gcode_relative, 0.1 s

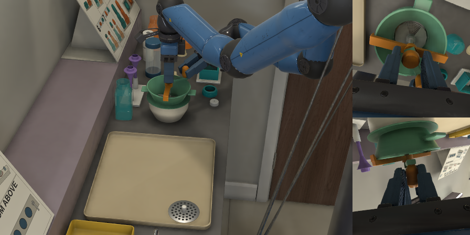R 421 -251 146, 63 70 -35, -74 67 0, 24. L 468 -211 149, 0 0 -100, 15 -99 0, 36. Base. Camera 225 1249 1034, 12 -81 -58, -99 -16 3

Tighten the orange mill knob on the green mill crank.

T2 G91 G1 X0.0 Y0.0 Z0.0 A0.0 B0.0 C11.3 S35.5
